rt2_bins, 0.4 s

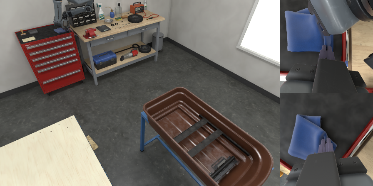R 545 -28 992, 40 17 -90, 39 -92 0, 4. L 454 -8 987, 60 -28 -75, -42 -91 0, 5. Base. Camera -1779 1496 2049, 40 -62 -68, -84 -55 0

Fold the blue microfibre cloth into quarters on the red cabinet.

0 128 128 128 128 128 129 251 128 128 128 128 128 128 200 128 128 128
